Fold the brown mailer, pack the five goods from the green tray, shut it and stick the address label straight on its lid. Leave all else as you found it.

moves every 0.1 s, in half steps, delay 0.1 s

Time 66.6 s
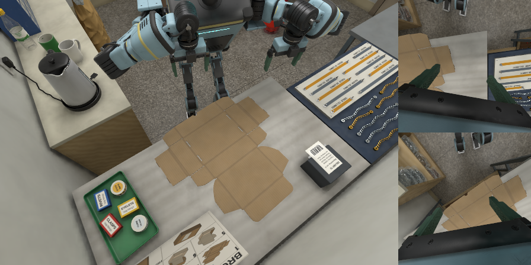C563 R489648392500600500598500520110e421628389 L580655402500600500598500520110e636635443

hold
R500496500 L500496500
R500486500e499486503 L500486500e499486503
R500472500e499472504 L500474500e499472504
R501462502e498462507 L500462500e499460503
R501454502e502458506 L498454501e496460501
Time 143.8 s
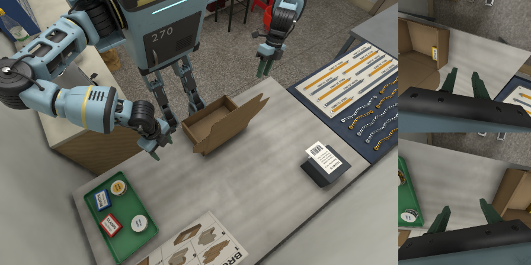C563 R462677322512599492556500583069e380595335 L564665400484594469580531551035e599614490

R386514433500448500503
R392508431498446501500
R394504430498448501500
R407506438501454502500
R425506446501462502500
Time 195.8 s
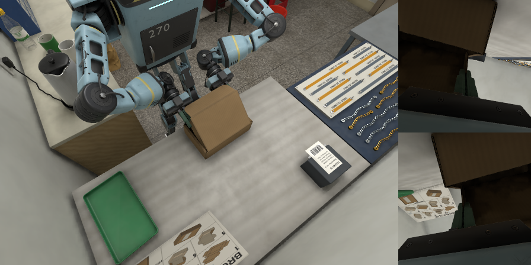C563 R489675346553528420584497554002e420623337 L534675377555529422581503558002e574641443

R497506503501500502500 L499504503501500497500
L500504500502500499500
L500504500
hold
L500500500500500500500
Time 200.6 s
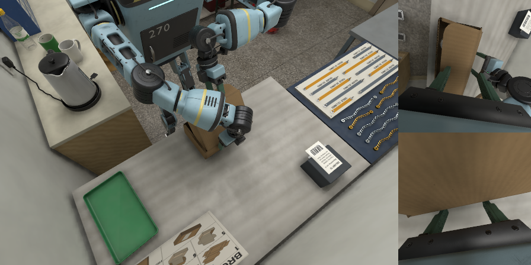C563 R526692336494599511582499557080e458618353 L513656365524590464551456426064e568606422

L489552517497500497500
L495554508497500499487e497524499
L504550494495500498500
L513544483494500496500
L512526485
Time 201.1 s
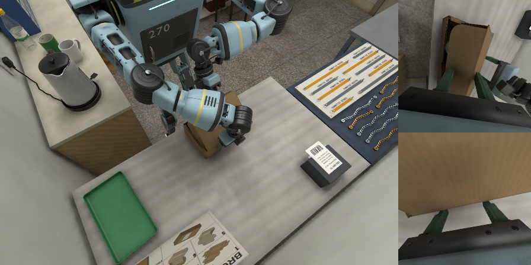C563 R526692336494599511583499556080e458618352 L512669367527588460549452428048e566613422

L506510493497500499500
hold
hold
L502510499492500495495
L501518502485500488500
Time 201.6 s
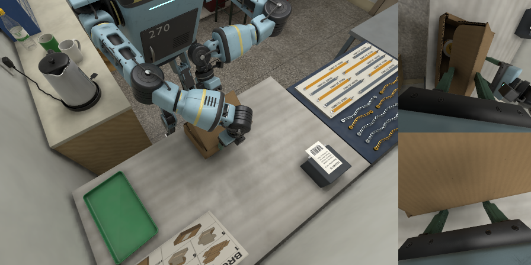C563 R526692336494599511583499556080e458618352 L513672366528586458549449429048e566615422

L498524507485500488497
L498526507488500491500
L498528507492500495500
L499526504
L501516502
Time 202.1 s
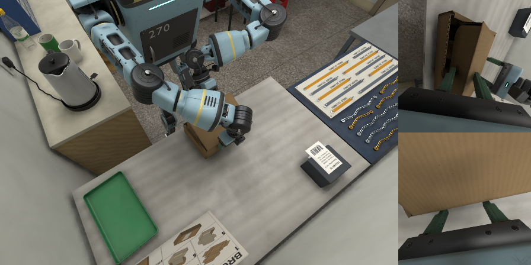C563 R526692336494599511583499556080e458618352 L512678368534578448544438435042e564619421

hold
hold
L499504503519498512507
L495506508539498524514
L491506512543500529500e512492510
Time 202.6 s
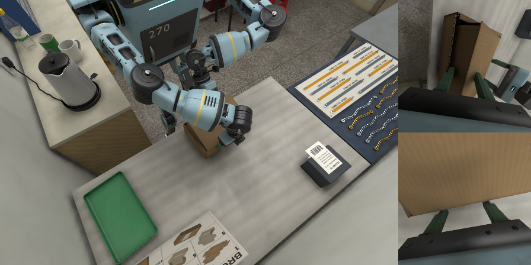C563 R526692336494599511583499556080e458618352 L511680369530585456548447430055e564620422

R500496500 L490506514543500529504
R501480497 L490514514543500531500
R502464493 L490524514543500529500
R503454490 L491526512534500522500
R504452492 L493526509520500514500
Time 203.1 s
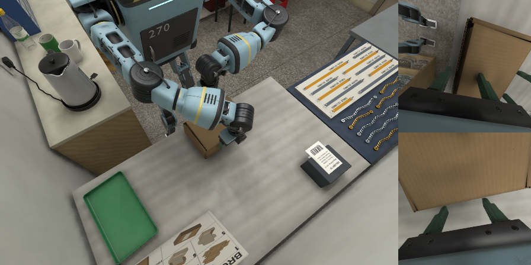C563 R526688335494599511582499557080e458616352 L509683372507599490556488418060e566621424

R504452492 L496516506509500507500
R505454492497500499500e496468495
R505472496
R502490499499500498500
R501498502 L500502500
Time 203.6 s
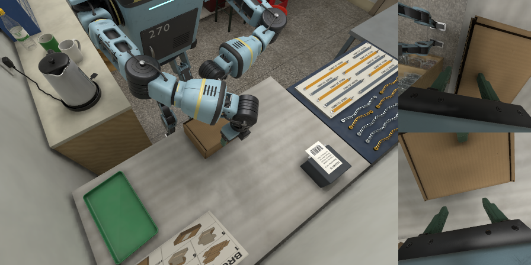C563 R527676333494599510582499557080e457609351 L508686373500600499557499417060e566624424

hold
R496498499500500500485 L503498501500500500503
R477488496496500499500 L518474504497500497500
R457476492492500496470 L541450506488500491491
R442470493489500493500 L577454508474500482500
